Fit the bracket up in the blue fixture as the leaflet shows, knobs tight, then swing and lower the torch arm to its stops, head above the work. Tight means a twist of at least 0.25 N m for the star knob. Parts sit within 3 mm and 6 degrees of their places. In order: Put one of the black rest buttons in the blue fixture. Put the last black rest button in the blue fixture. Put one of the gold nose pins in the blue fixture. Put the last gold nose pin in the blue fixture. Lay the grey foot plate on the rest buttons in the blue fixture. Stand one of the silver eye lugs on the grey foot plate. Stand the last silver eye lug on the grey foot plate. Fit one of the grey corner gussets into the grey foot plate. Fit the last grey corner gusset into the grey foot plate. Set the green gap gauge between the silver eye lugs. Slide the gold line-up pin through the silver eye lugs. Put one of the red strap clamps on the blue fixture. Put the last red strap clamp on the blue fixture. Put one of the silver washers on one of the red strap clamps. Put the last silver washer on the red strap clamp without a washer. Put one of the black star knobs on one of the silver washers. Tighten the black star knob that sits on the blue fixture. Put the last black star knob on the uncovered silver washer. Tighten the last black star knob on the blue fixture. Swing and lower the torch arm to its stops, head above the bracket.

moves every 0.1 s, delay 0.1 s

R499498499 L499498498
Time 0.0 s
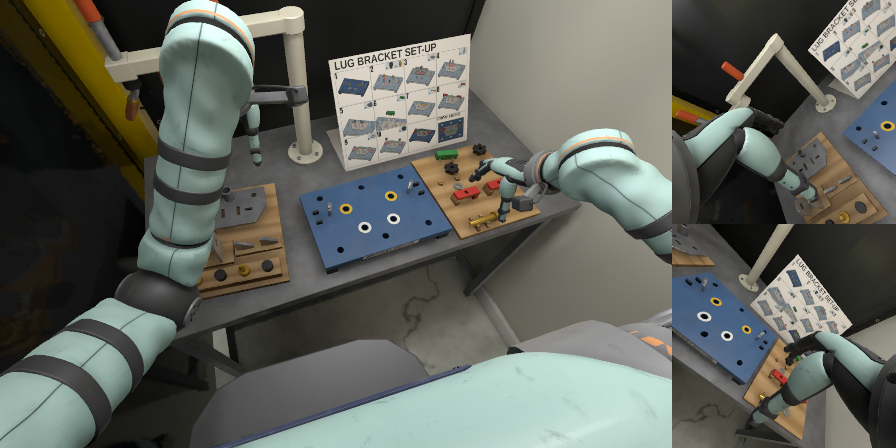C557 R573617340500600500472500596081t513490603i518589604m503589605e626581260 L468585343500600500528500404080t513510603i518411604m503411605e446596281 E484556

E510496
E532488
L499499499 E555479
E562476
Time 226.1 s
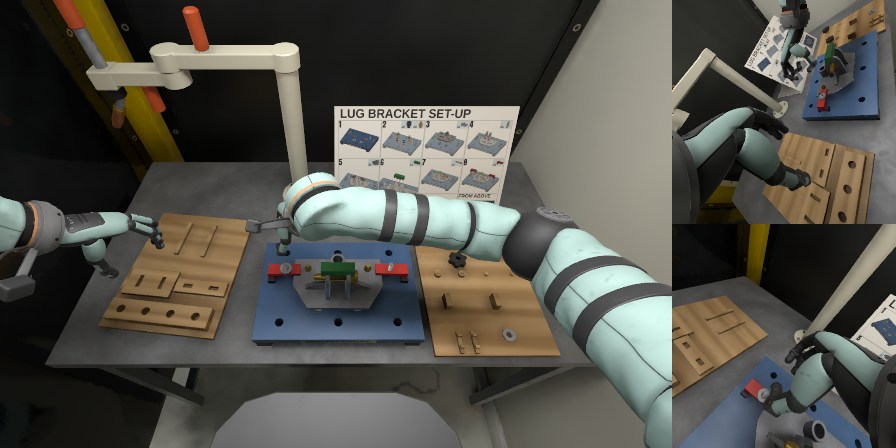C553 R474622332466592483485512598020t513517591i514562591m505537562e567584304 L422605313501600500436501423059t513497604i520425605m505424605e370530241 E500550

R501492499e496500489 L501491499499500500500e497496502
Re497505493 L501497499
R501500499
hold
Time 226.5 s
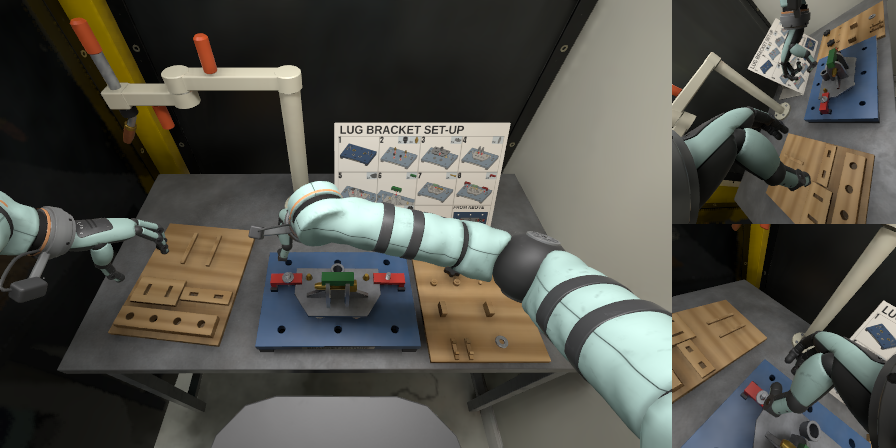C552 R474625334466592483485512598020t513517591i514562591m505537562e565590302 L422609315501600499436500423059t513497604i520425605m505424605e369534244 E500550

hold
hold
R502498498
R507499499498499501500e505505496
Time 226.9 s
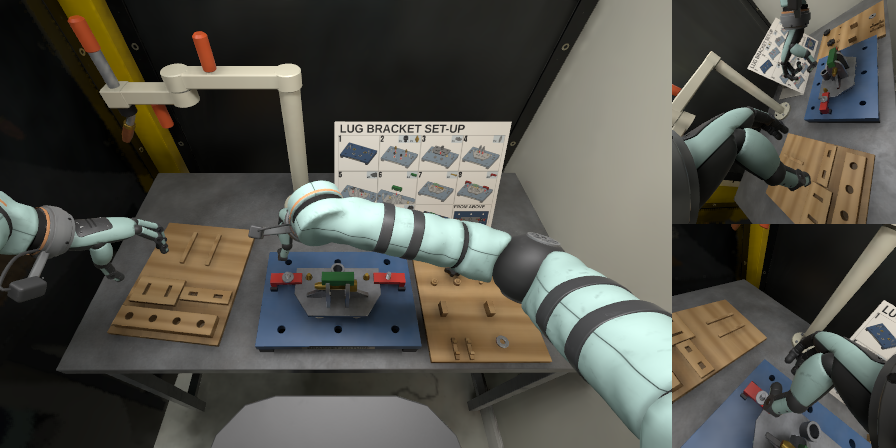C552 R474624334466592483485512598020t513517591i514562591m505537562e565590301 L422608315501600499436500423059t513497604i520425605m505424605e369533243 E500550

R515500500496499503500e512512491
R526502500494498505500e521519484
R538504500493498507500e529525475
R551506500494498508500e535528466
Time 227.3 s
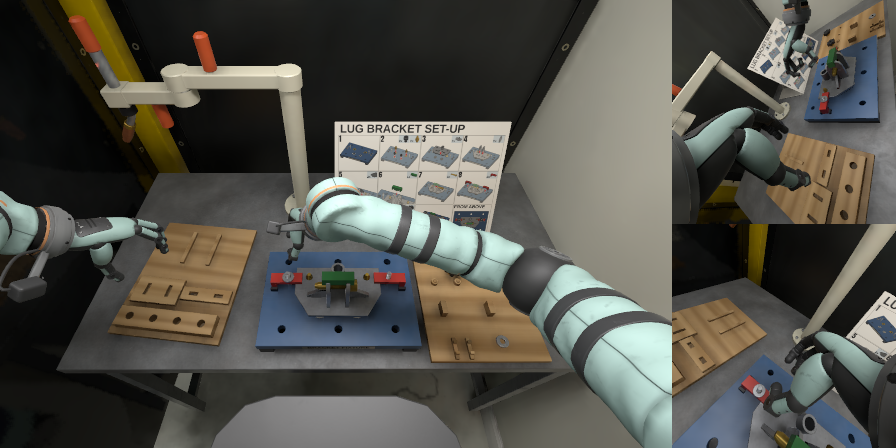C552 R480625334462590477483517597020t513517591i514562591m505537562e571595297 L422608315501600499436500423059t513497604i520425605m505424605e369534243 E500550

R565508499496498508500e540529457
R578511497498498508500e543528447
R589512491502498506500e544523438
R598511484506499502500e544515431
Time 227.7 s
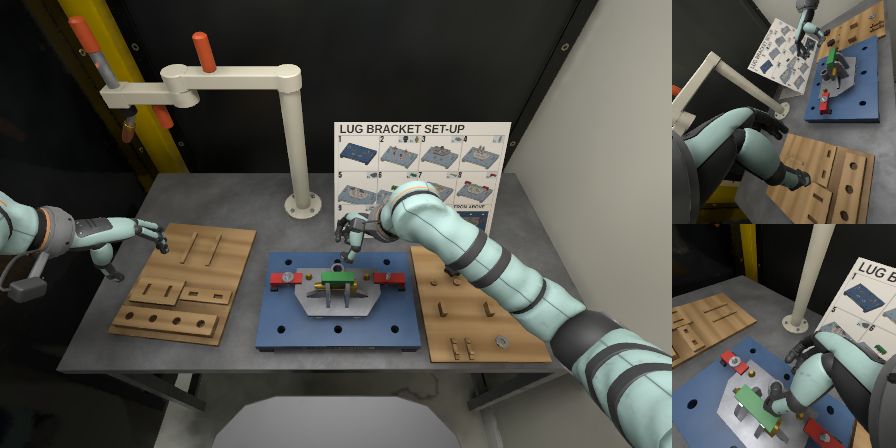C552 R507629334452583470477521595020t513517591i514562591m505537562e589608278 L422608315501600499436500423059t513497604i520425605m505424605e369534243 E500550

R601509476508499498500e542506428
R599505468510497494500e538496428
R592499462511496490500e534487431
R581493460511494487500e528480437
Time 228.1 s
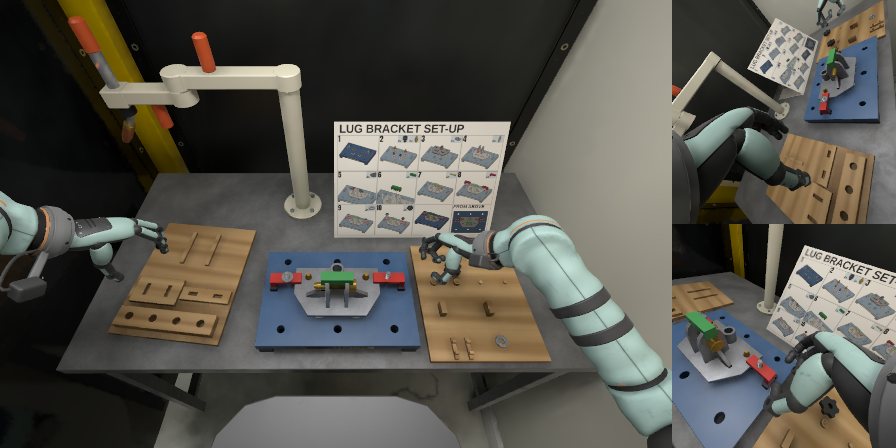C552 R550633325454587480475509596020t513517591i514562591m505537562e607611246 L422608315501600499436500423059t513497604i520425605m505424605e368534243 E500550

R568489462509493485500e523477447
R553487466507493486500
R538487473506493488500
R526489481504494491500
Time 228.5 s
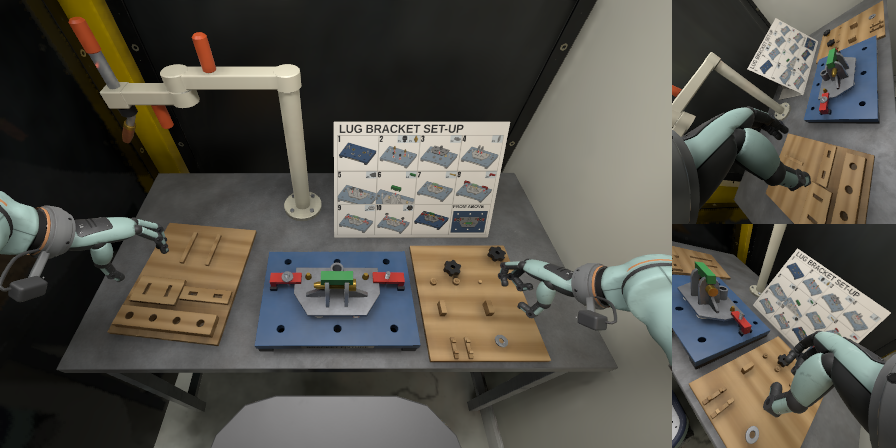C552 R582630309474596491467500594020t513517591i514562591m505537562e617602222 L422608315501600499436500423059t513497604i520425605m505424605e368534244 E500550

R515493489501496494500
R505496496500498497500
R501499499
hold
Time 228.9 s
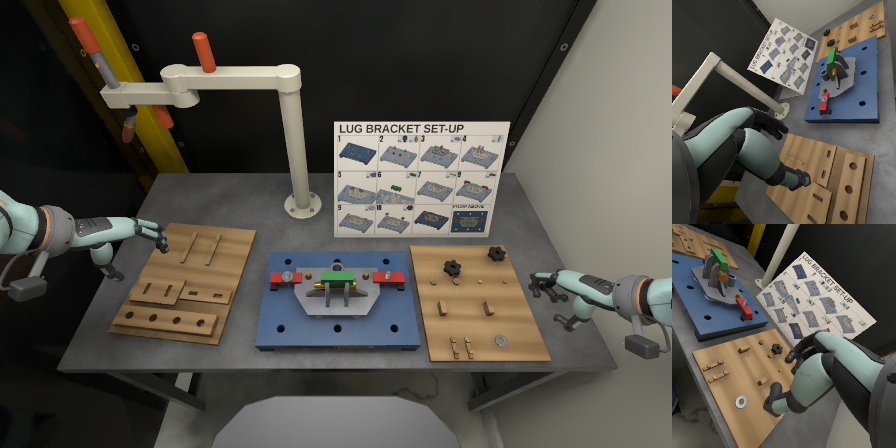C552 R590627304484599494461500592020t513517591i514562591m505537562e620597216 L422608315501600499436500423059t513497604i520425605m505424605e368534244 E500550

hold
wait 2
R499498500
hold
hold
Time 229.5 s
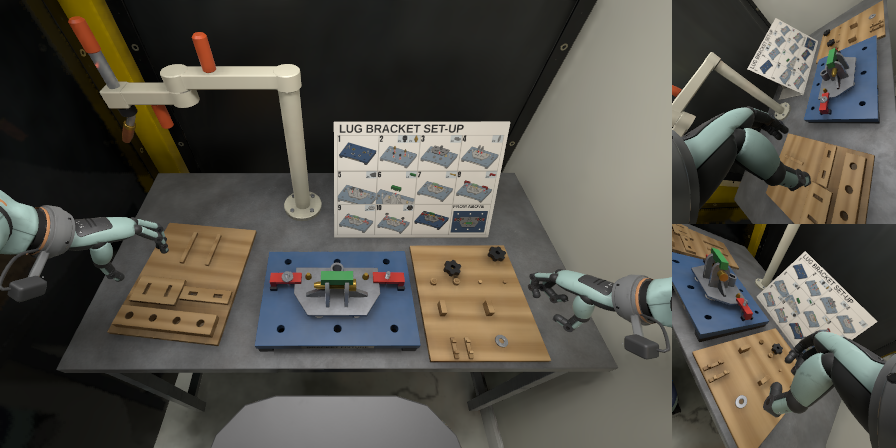C552 R590627304484599493461500592020t513517591i514562591m505537562e620597216 L422608315501600499436500423059t513497604i520425605m505424605e368534244 E500550

R500507500t500498500i500501500
R500517500
R500532500
R500546500e476524495
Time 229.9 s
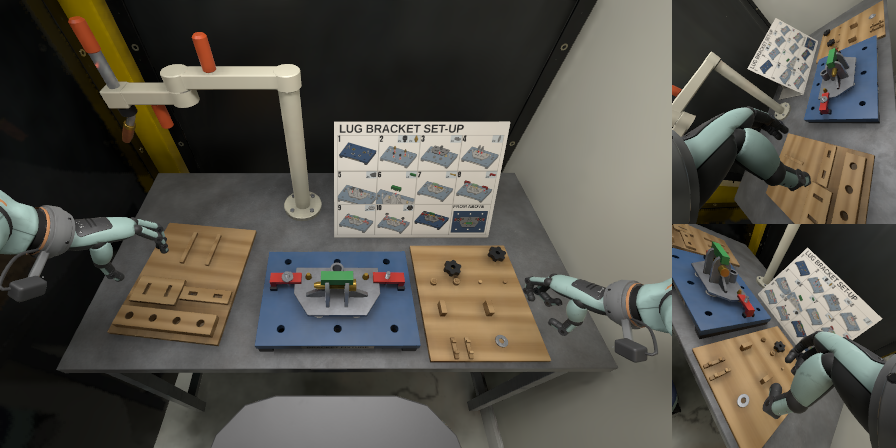C552 R590633304484598493461500592022t513515591i514563591m505537562e618599215 L422608315501600499436500423059t513497604i520425605m505424605e368534244 E500550

R500551499e473525496
R499550499e475522498
R499539499e482516500
R500524499e489509501
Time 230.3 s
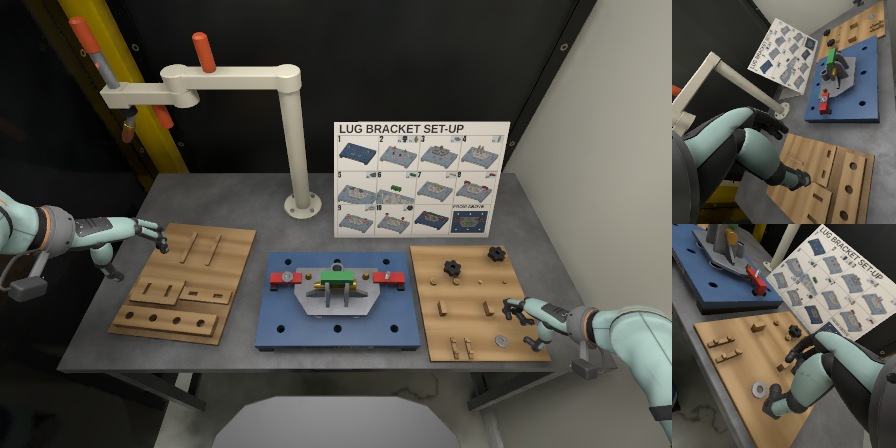C552 R589655304483598493461500592023t513515591i514563591m505537562e608609214 L422608315501600499436500423059t513497604i520425605m505424605e368534244 E500550

R501512500
R500505500
R500502500
hold
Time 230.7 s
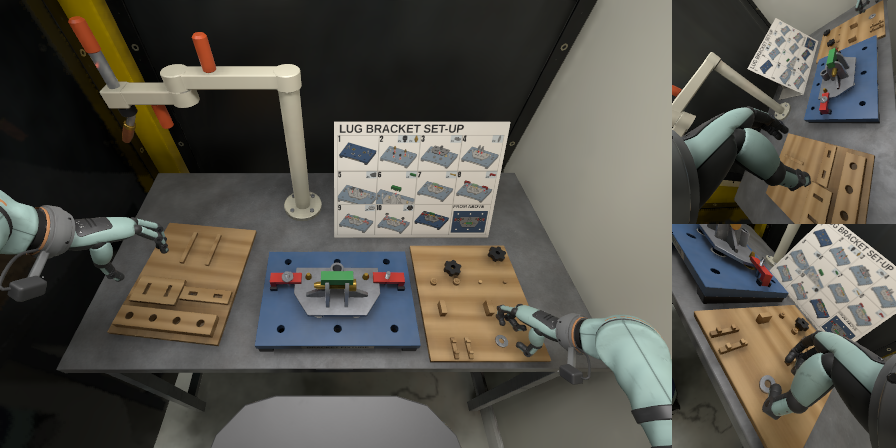C552 R589661304484598493461500592023t513515591i514563591m505537562e605611214 L422608315501600499436500423059t513497604i520425605m505424605e368534244 E500550

hold
hold
R501508499t500497500i500504500
R501518499t500501500i500501500
R500520499t500501500
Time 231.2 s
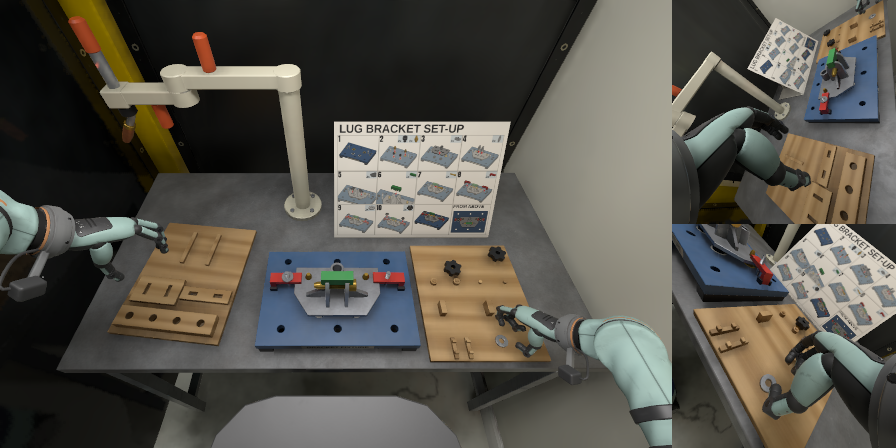C552 R590662304484599493461500592024t513514591i514564591m505537562e604612214 L422608315501600499436500423059t513497604i520425605m505424605e368534244 E500550

R500517500i500498500
R501514500
R500510499
R500504499
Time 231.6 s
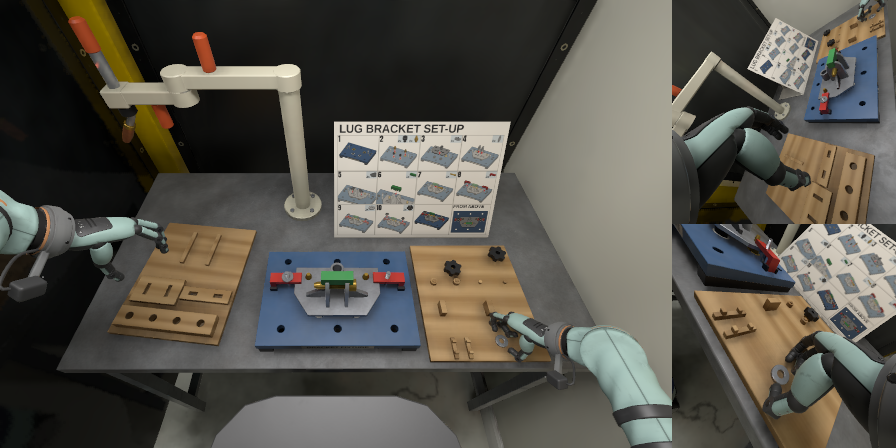C552 R590671304484598493461500592023t513515591i514564591m505537562e601614216 L422608315501600499436500423059t513497604i520425605m505424605e368534244 E500550

Rt500501501i500497501
Rt501503501i501495501
hold
Rt501504500i501495500
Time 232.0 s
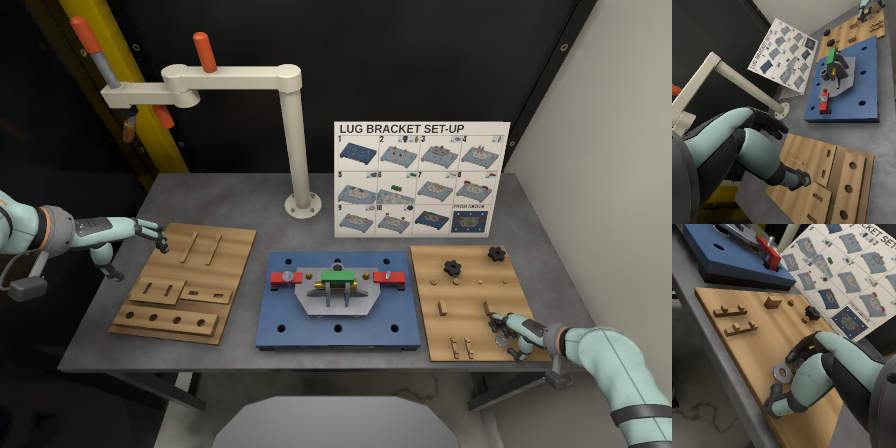C552 R590671304484599493461500592021t513515590i514562591m505537562e601614216 L422608315501600499436500423059t513497604i520425605m505424605e369534244 E500550

Ri500495500
hold
Rt500503501i500496501
Rt500504501i500496501
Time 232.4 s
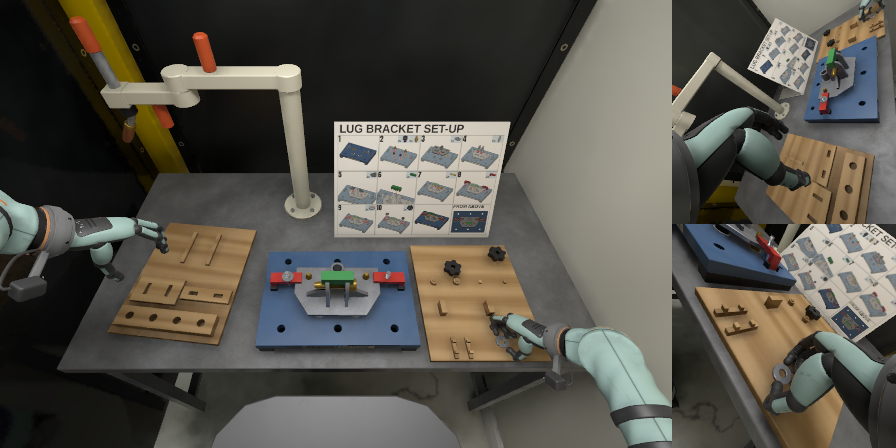C552 R590671304484599493461500592016t514518589i515556591m505537562e601614216 L422608315501600499436500423059t513497604i520425605m505424605e369534244 E500550

Ri500496501
Rt500500501i500499500
Rt500502500i500498499m500500499
Rt500503499i501496498m500500497
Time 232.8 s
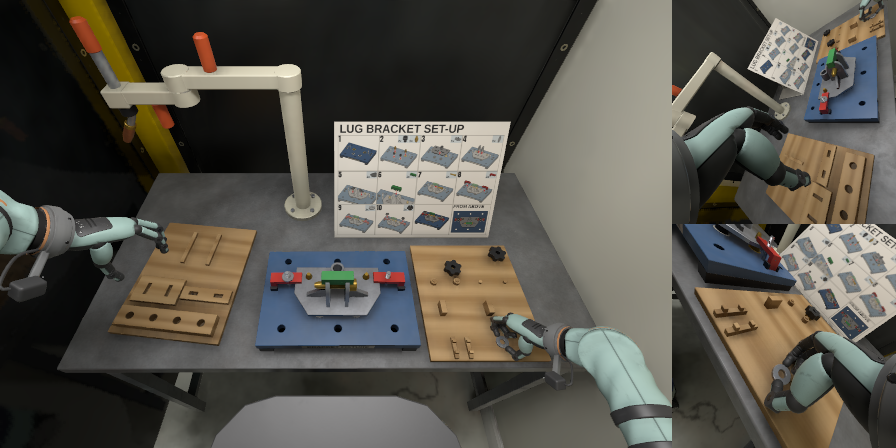C552 R590671304484599493461500592013t514520590i515554591m505537562e601614216 L422608315501600499436500423059t513497604i520425605m505424605e369534244 E500550

R501500499
R500496500t500504500i501495499m500500497e498501499
R500492500m500500497
R500488500t500502499i500496499
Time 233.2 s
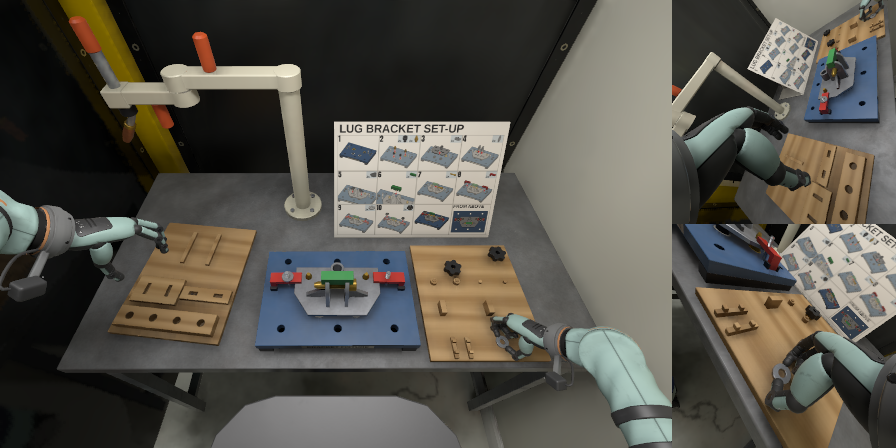C552 R590671304484599493461500592012t514521590i515554591m505537559e601615216 L422608315501600499436500423059t513497604i520425605m505424605e368534244 E500550

R501486499t500501499i500498499m500500497
R500486499
R500489499m500500499
R501493500m500500501
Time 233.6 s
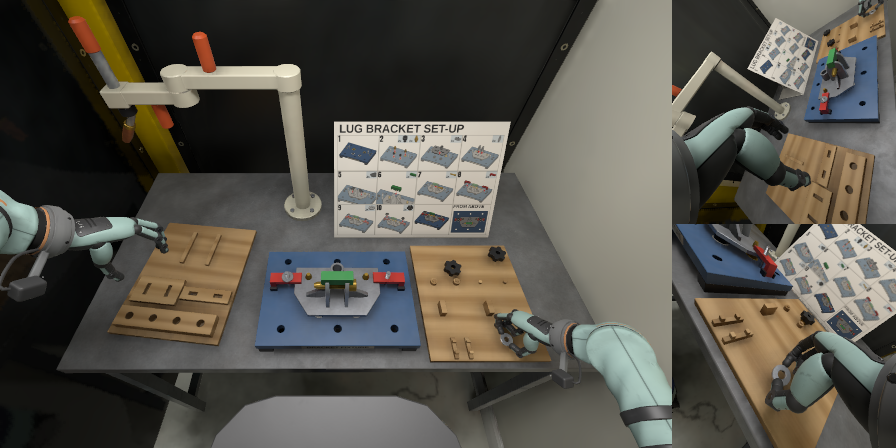C552 R590666304484599493461500592012t514521591i515554591m505537556e603613215 L422608315501600499436500423059t513497604i520425605m505424605e368534244 E500550

hold
hold
hold
R498485501
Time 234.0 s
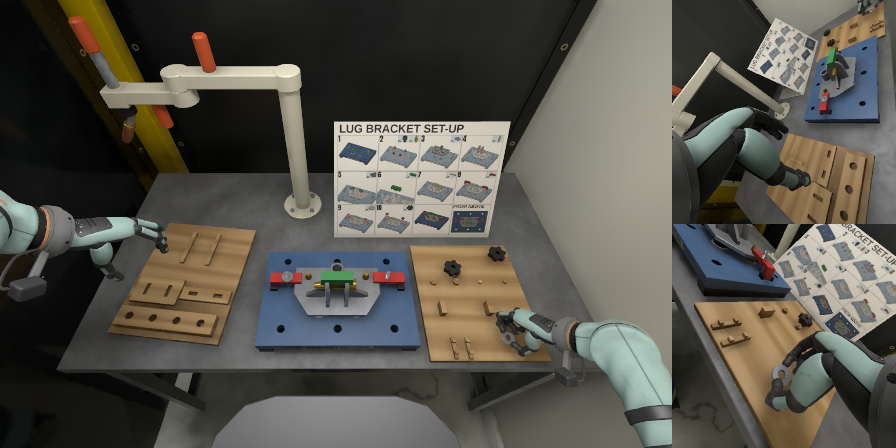C552 R590664304484599493461500592012t514521591i515554591m505537557e603612214 L422608315501600499436500423059t513497604i520425605m505424605e368534244 E500550

R494471503
R483462508499501500500e509495508
R469459515498501501500e507500520
R457468522496502500500t500502498i500497499e501506533
